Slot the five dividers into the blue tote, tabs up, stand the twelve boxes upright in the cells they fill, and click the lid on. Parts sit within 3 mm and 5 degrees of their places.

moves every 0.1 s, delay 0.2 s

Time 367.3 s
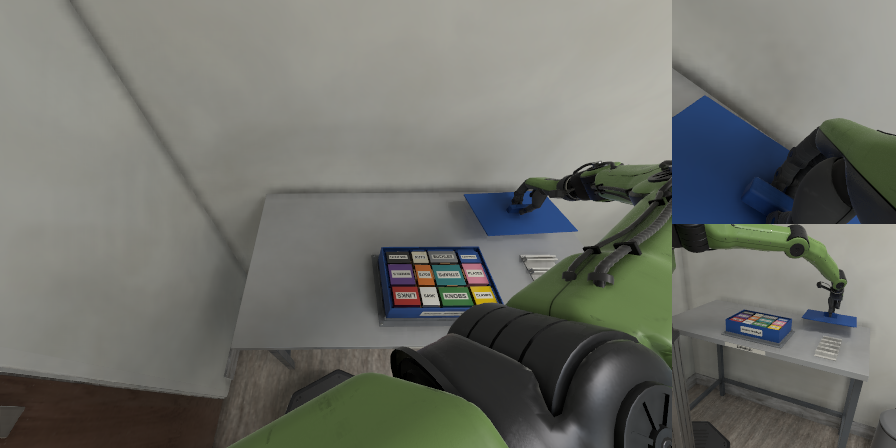C552 R642637375499600499498501600012t515532624i524558626m507560625r490542557e610552302 E475552

R499479498e501477499
R499485499e501482499
R499493499
Rt502509498r500501500
hold
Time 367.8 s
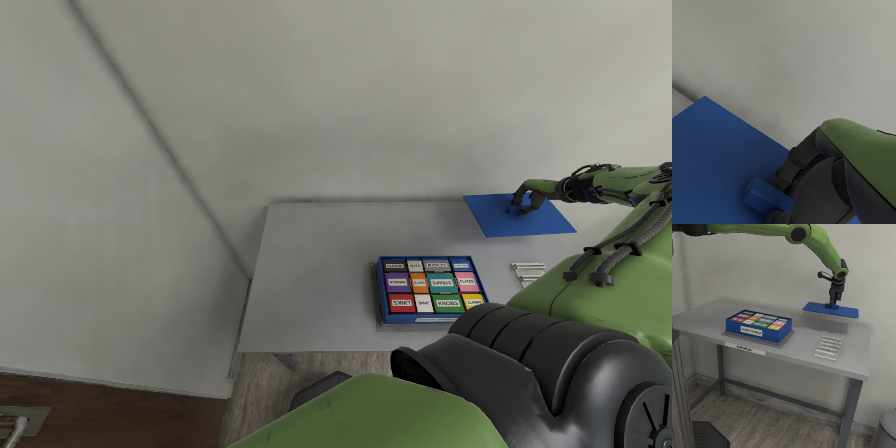C552 R642639375500600500498500600012t515532624i524558626m507560625r490542556e610553301 E475552

hold
hold
B499500498
B496500488
B490500470
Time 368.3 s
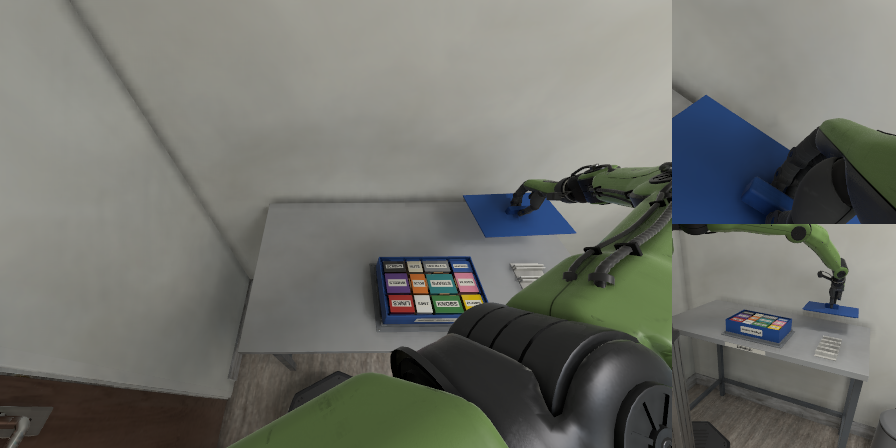C552 R642639375500600500498500600012t515532624i524559626m507560625r490543556e610553301 E475552

R502499497 B484501452
B481501442
R503498496 B481501442
B484501453
B490500471
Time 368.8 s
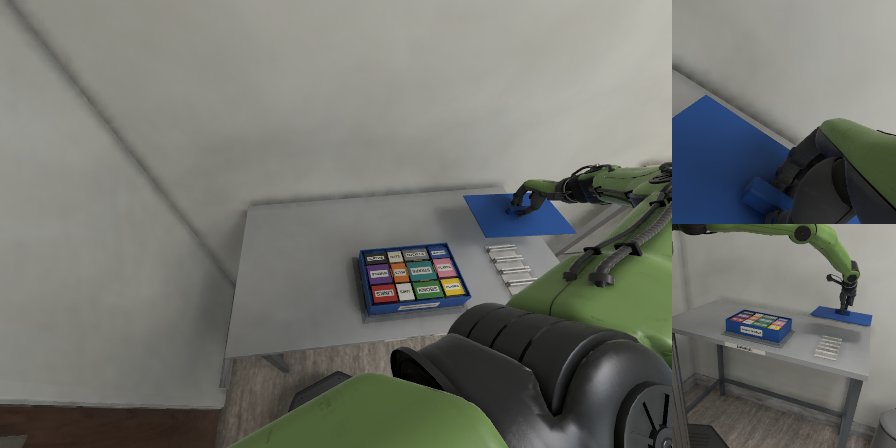C552 R642639375500600499498501600012t516532624i524559626m507560625r490543556e610553301 E475552

R496499503
R496499504
hold
Rt503509497
hold
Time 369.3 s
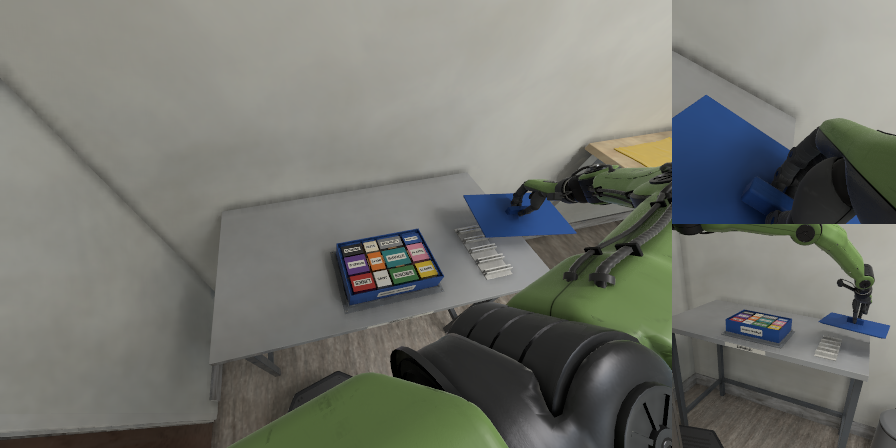C552 R642639375499600500498500600012t516532624i524559626m507560625r490543556e610553301 E475552

hold
hold
hold
R488500506501498500500
R475501512501496500500
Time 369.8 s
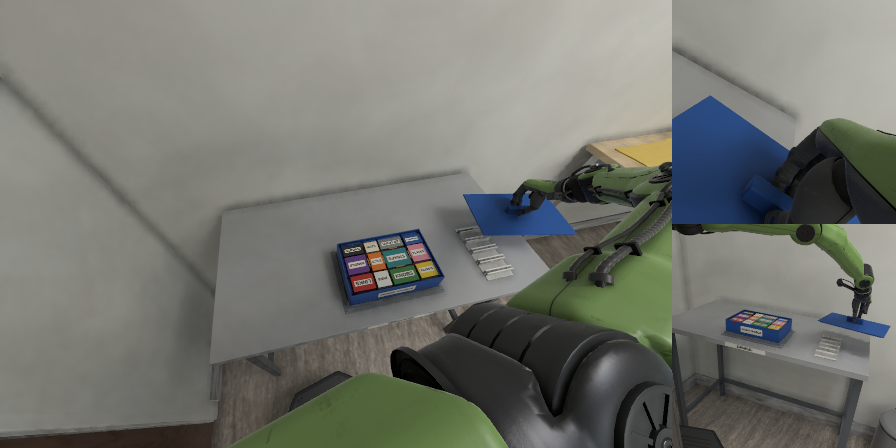C552 R642639375500600500498500600012t517532624i524559626m507559625r490543556e610553301 E475552

R458502520502494500500
R448502522503494500500
R440502520503493501500
R439503515502493501500
R437502510502493501500t501508498i498493498
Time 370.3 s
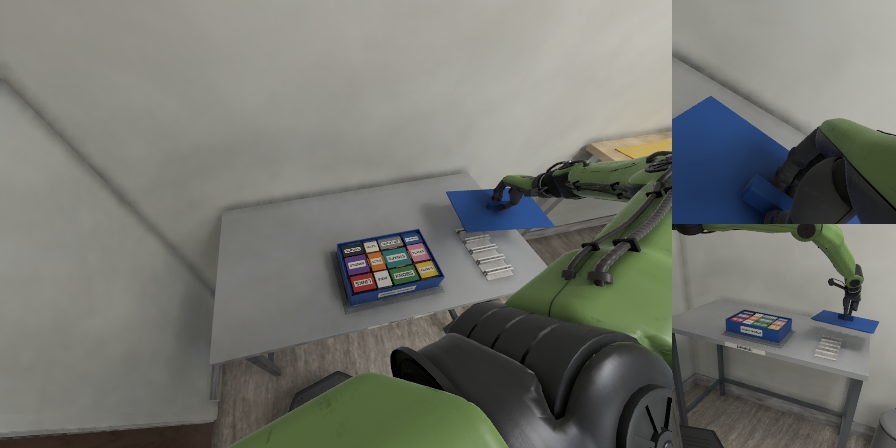C552 R624640383499600503490497599012t517532624i524559626m507559625r490543556e607549306 E475552

R435501505502494501500
R434501500502494501500
R435501494502495501500
R437501488502495501500
R440501483502496501500
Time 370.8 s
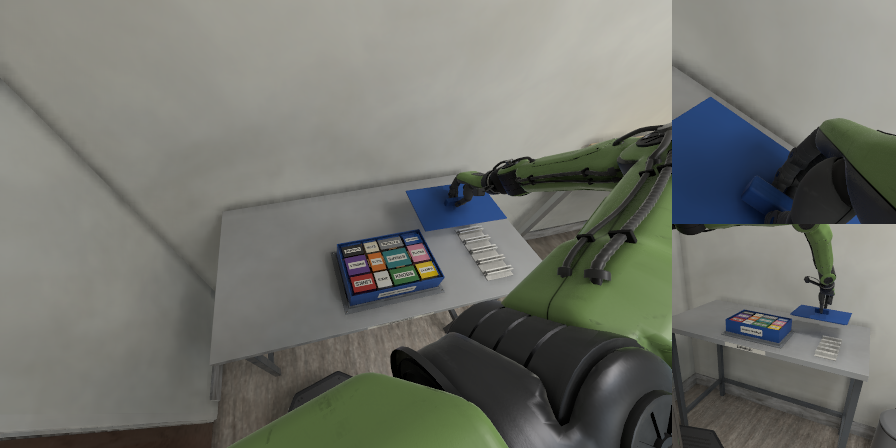C552 R595642387498600505480494598012t516532624i523559626m507559625r490543556e604544310 E475552

R443500477501496501500
R445500471500497501500
R448499465500497501500
R452499460
R458499455499500500500
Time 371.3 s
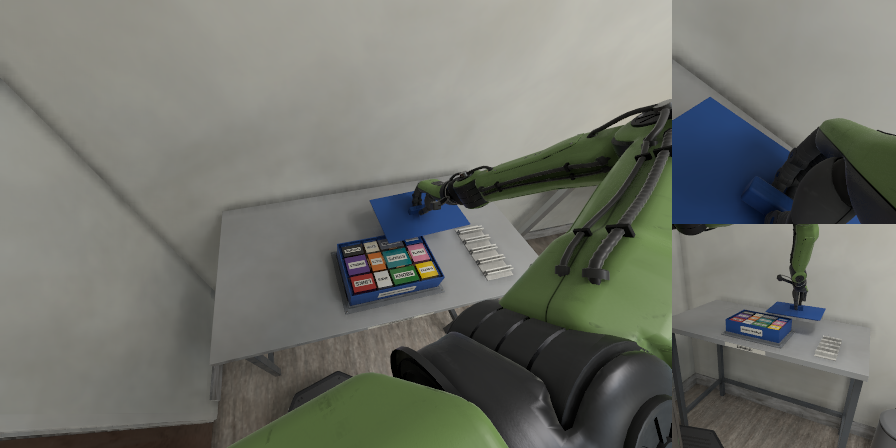C552 R562642375497600507473492596012t516532624i523558626m507559625r490543556e599538314 E475552

R463499451498501500500
R470499448497502499500
R477497448497503499500
R485497456497503499500
R491497467498503499500
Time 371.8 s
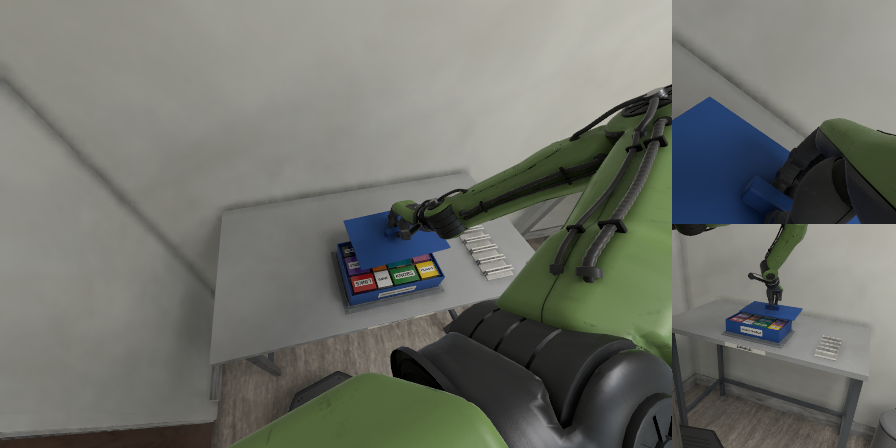C552 R543641351498600505474494596012t516532624i523558626m507559625r490543556e597537317 E475552

R496498482498502500500
hold
hold
hold
R500501501499500500500t500509498i499494498
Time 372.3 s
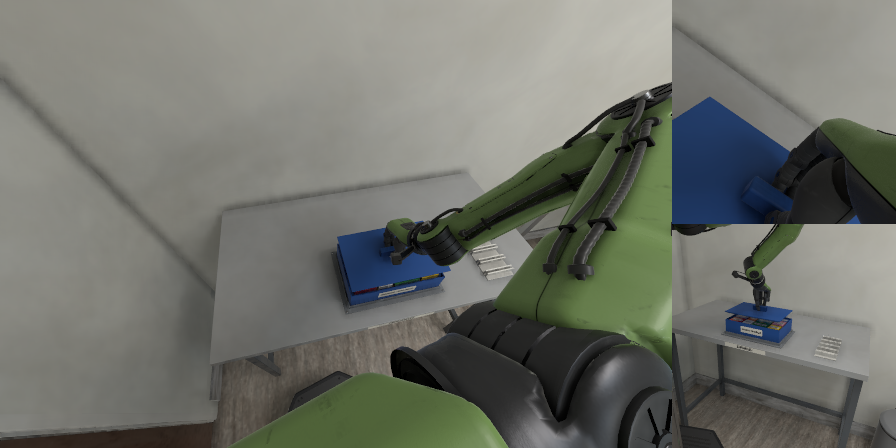C552 R540640340498600503478496597012t516532624i523558626m507559625r490543556e597538317 E475552

R500502501
hold
R500500501
hold
hold
